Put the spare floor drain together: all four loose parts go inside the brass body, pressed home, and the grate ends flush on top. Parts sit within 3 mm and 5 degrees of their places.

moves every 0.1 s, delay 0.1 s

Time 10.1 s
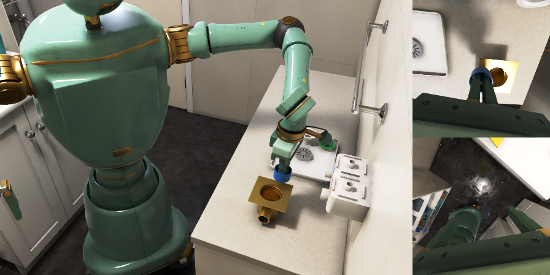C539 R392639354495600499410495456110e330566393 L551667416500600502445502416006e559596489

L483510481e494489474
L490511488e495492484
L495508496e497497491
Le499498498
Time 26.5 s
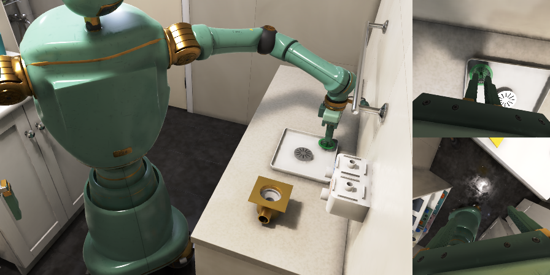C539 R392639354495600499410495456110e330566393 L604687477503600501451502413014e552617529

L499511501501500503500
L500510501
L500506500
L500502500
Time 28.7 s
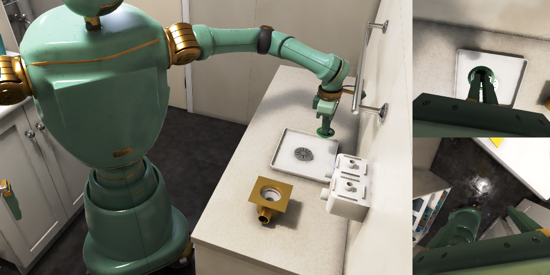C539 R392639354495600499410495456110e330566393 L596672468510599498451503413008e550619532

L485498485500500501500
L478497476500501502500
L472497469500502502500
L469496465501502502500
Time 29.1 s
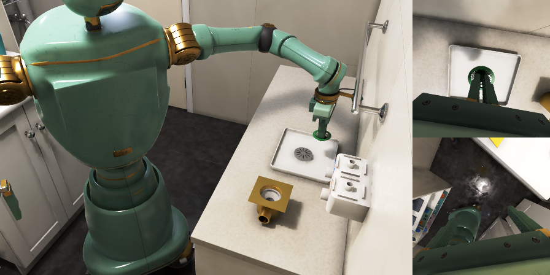C539 R392639354495600499410495456110e330566393 L589672461509600499451503413008e553614528

L468495463
L467494462500501502500
L467495462500502503500e509469466
L467496462500502503500
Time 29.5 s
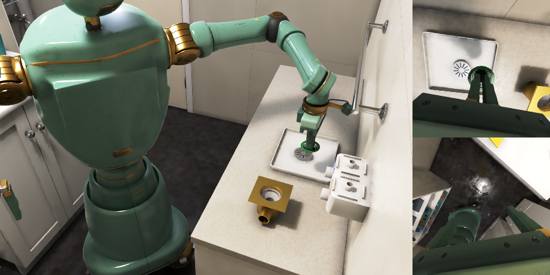C539 R392639354495600499410495456110e330566393 L577670447507600500449504414008e557602519

L467496462500502502500
L467496463500502502500
L467496463500502502500e499481459
L467496463500502502500e497486459
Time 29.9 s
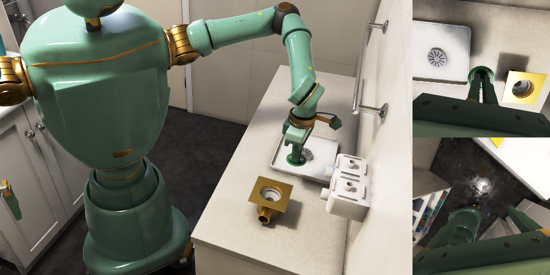C539 R392639354495600499410495456110e330566393 L562669431504600502447504415008e558590501

L467497463500502503500
L470500465
L475504469499501502500
L483510479
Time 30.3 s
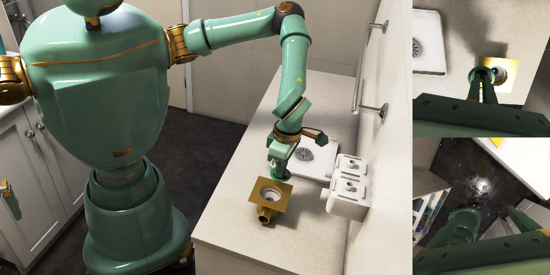C539 R392639354495600499410495456110e330566393 L547669414501600503445503417008e555583479

L490512488
L496508495
hold
hold
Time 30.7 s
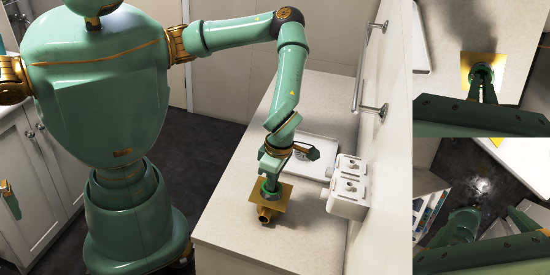C539 R392639354495600499410495456110e330566393 L543673409500600502444502417008e554585475

hold
L500502500
L501505499
L501507500
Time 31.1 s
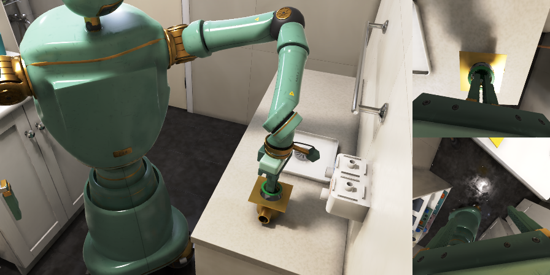C539 R392639354495600499410495456110e330566393 L543674409500600502444502417008e554585474

L500507500
L499506500
L499505500
L499505501
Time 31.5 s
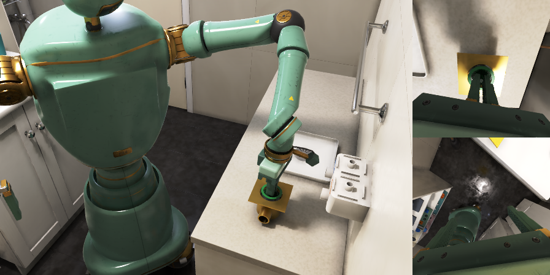C539 R392639354495600499410495456110e330566393 L543677409500600502444502417008e554586473

L499506501
L500506501
L500506500
L500506500e501506499
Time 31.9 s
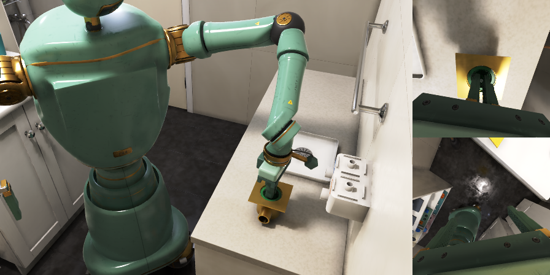C539 R392639354495600499410495456110e330566393 L543680409500600502444502417008e554588473

L500506500e501506498
L501505501e501504500
L501503501
L500502501
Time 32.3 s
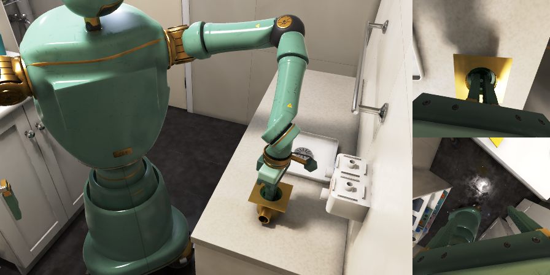C539 R392639354495600499410495456110e330566393 L543681409500600502444502417008e554589472

L500500501
hold
hold
hold
L500500500500500500514
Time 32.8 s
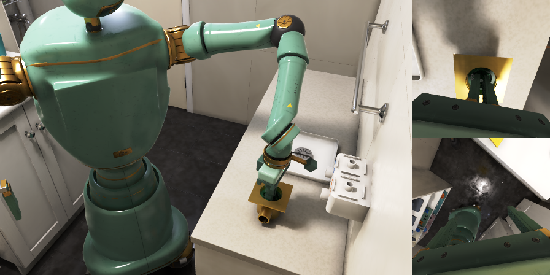C539 R392639354495600499410495456110e330566393 L543681409500600502444502417008e554589472

L500500500500500500506
hold
hold
hold
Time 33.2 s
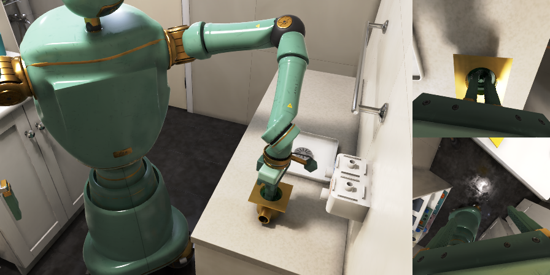C539 R392639354495600499410495456110e330566393 L543681409500600502444502417014e554589472

hold
L500494501
L501484501
L503476504
L507471511
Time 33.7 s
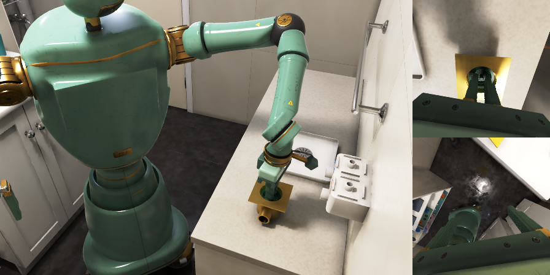C539 R392639354495600499410495456110e330566393 L544678409500600502444502417014e554587473

L514476522501499500500
L521489534501498500500e508503540
L525501542500498500500e510515547
L527505543500498500500
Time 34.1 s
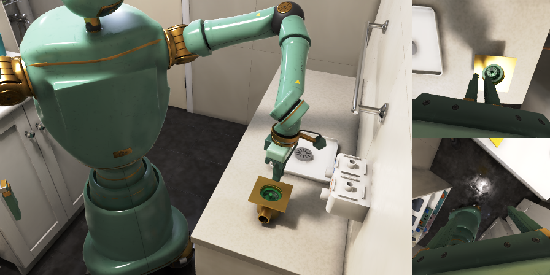C539 R392639354495600499410495456110e330566393 L551669420500600502445502416014e557587491

L528506543501498500540
L528508544501498500540
L528508545501498499540e497531548
L528507546501498499518e494537547
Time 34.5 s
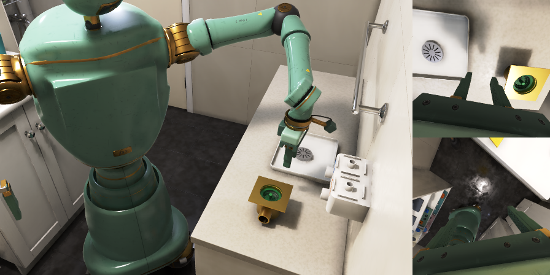C539 R392639354495600499410495456110e330566393 L562672436500600502448501415054e558593507

L529507545501498500500e490541543
L529508545501498500500
L527513541501498499500
L523518534
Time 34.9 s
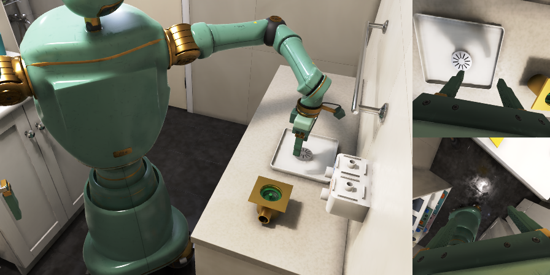C539 R392639354495600499410495456110e330566393 L576676457500600502450501413072e553615529

L516521524501499499500
L507522512
L502517504
L500507502
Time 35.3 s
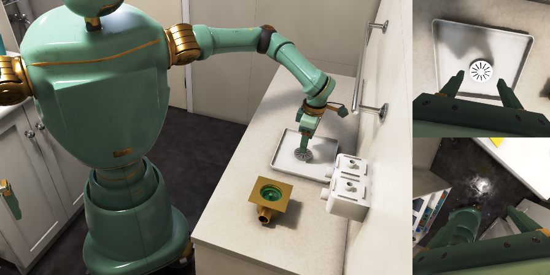C539 R392639354495600499410495456110e330566393 L581684465500600502451502413072e551619532

L500501501
hold
hold
hold
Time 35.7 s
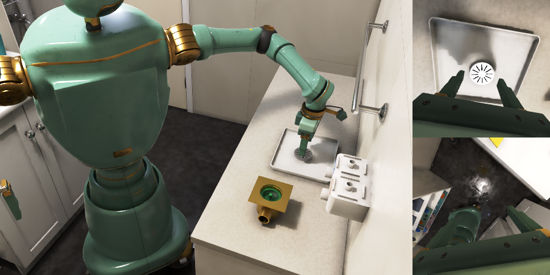C539 R392639354495600499410495456110e330566393 L581686466501600502451502413072e551619532

L499507500
L498514499
L499516499
L500513500
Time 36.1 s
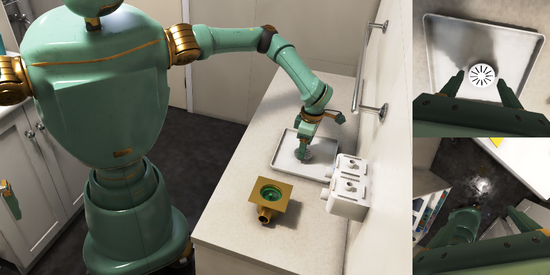C539 R392639354495600499410495456110e330566393 L581691465501600503451503413072e552618530

L500507500
L500502500
hold
L500499501500500500460
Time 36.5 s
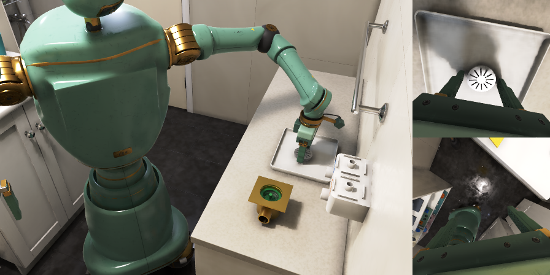C539 R392639354495600499410495456110e330566393 L581693465501600502451502413072e552617530

L500499501500500500460
L500500500500500500460
L500500500500500500490
L499499500500500500490
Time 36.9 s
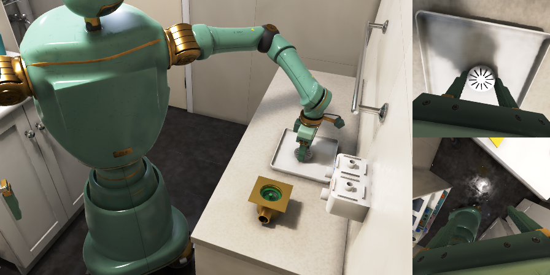C539 R392639354495600499410495456110e330566393 L581693465501600503451503413058e552617530

L499492500500500500490
L499484499
L497475495
L494470491
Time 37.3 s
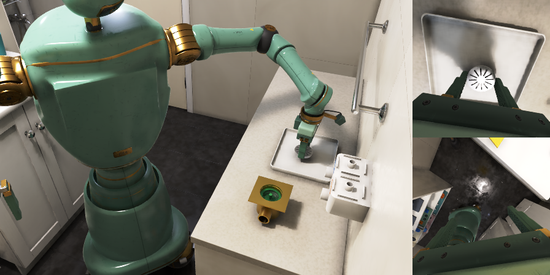C539 R392639354495600499410495456110e330566393 L581688465501600502451502413058e551618531

L490469485
L487472481500500501500
L489478483
L492485488
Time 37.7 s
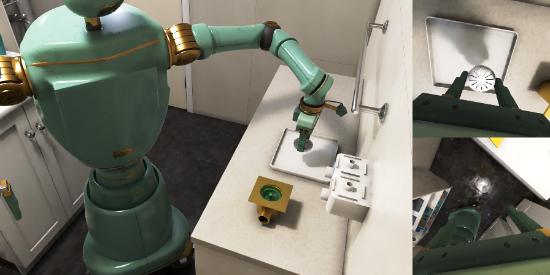C539 R392639354495600499410495456110e330566393 L576675457500600503451502413058e554613527

L495492495
L498497499
hold
hold
hold
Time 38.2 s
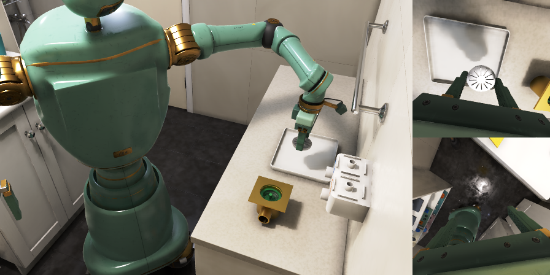C539 R392639354495600499410495456110e330566393 L575673456500600502451502413058e554612526

L495499493
L490498484500502500500
L483495473500504500500
L478493466499504500500
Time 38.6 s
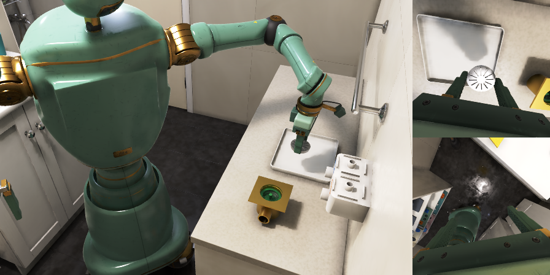C539 R392639354495600499410495456110e330566393 L572673451500600503450502414058e555608523

L475493462499505500500
L474493459499506500500
L473494458499506500500
L472495458499505500500e499479454
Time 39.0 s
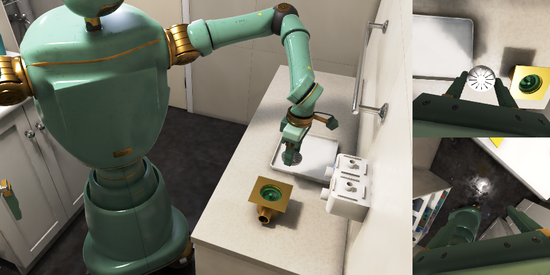C539 R392639354495600499410495456110e330566393 L559670432501600503442503418058e558590501

L472495458499505500500e496484454
L474495458499505500500e493486454
L477499462499505501500e493493460
L480503468499504501500e493497466
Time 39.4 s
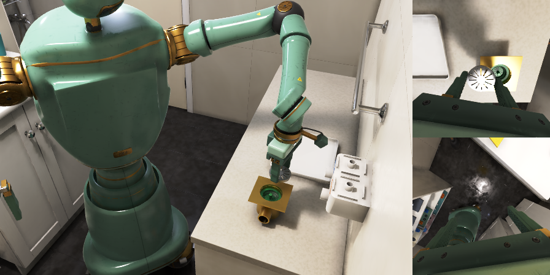C539 R392639354495600499410495456110e330566393 L548669415501600503436503423058e555584482

L486509480e495502475
L492511489e498505485
L497507495
L499502499
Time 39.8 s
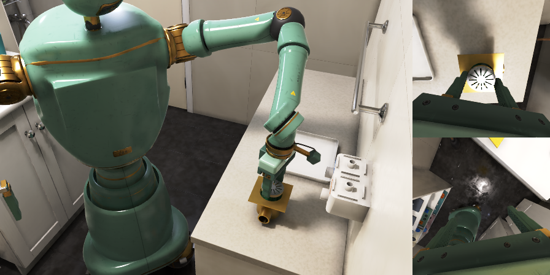C539 R392639354495600499410495456110e330565393 L543673409500600502435502424058e554585474

hold
hold
L500501501
L500503502
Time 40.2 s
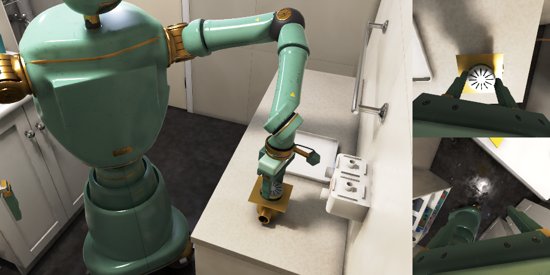C539 R392639354495600499410495456110e330565393 L543673409500600502435502424058e554585474

L500506501
L500508500
L500506500
L500504501
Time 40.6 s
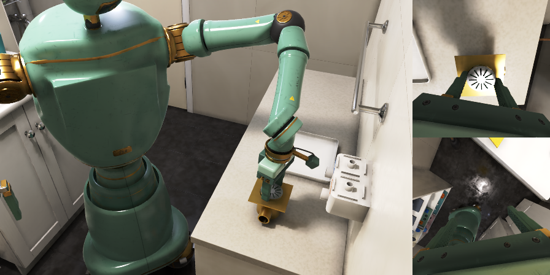C539 R392639354495600499410495456110e330565393 L544677409500600502435502424058e554587473

L499503501
L499503501
L499501501
L499500501500500500514
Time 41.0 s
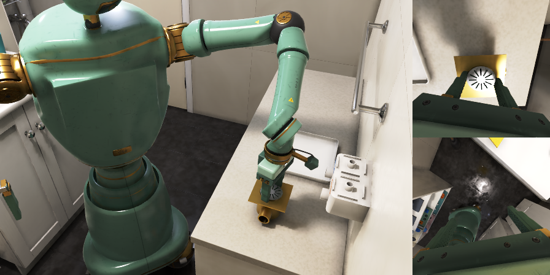C539 R392639354495600499410495456110e330565393 L544677409501600502435502424058e554587473

L499499501500500500510
L499498501
L500495500
L500493500
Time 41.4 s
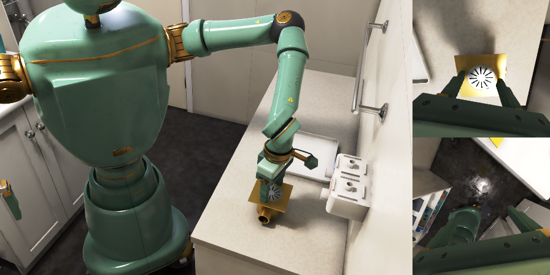C539 R392639354495600499410495456110e330565393 L543676409501600502435502424068e554586473

L500493500
L500495500500500500460
L500498500500500500460
L500500501500500500486
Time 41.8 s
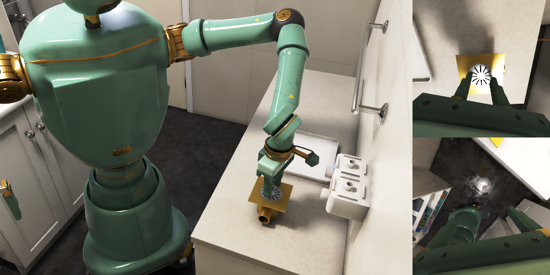C539 R392639354495600499410495456110e330565393 L543674409501600502435502424028e554585474

L500502501
L500503501
L500504500
L500506500500500500506
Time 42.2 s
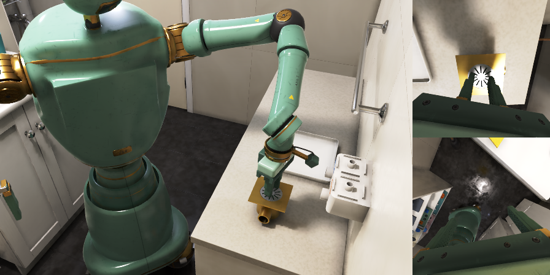C539 R392639354495600499410495456110e330565393 L543676409501600502435502424024e554586474

L500506501
L500505501
L500504501
hold
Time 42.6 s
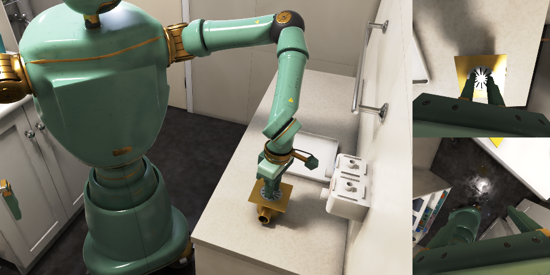C539 R392639354495600499410495456110e330565393 L544677409501600502435502424024e554586473

hold
L500495501
L500484501
L499471502e500489511
L497464506500500500540
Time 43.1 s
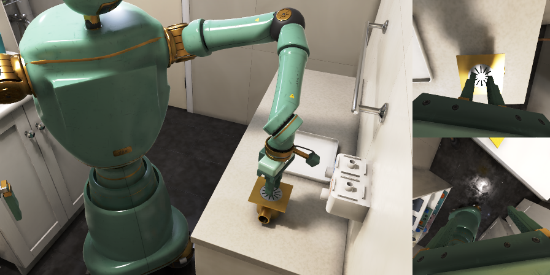C539 R392639354495600499410495456110e330565393 L544671409501600502435502424024e554584475

L496462511500500500540
L495463514500500500540
L496471513500500500526
L498480509
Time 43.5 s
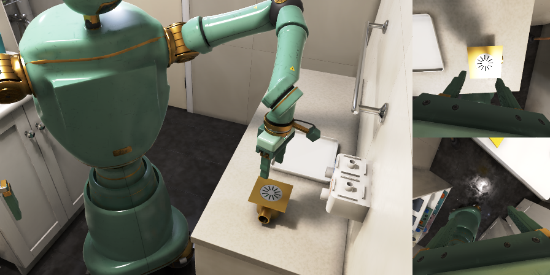C539 R392639354495600499410495456110e330565393 L542657414501600501435502424064e553578482

L499490505
hold
hold
hold
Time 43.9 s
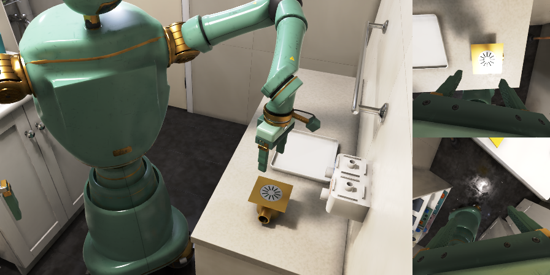C539 R392639354495600499410495456110e330565393 L542654415501600502435502424080e553576485

hold
hold
hold
hold
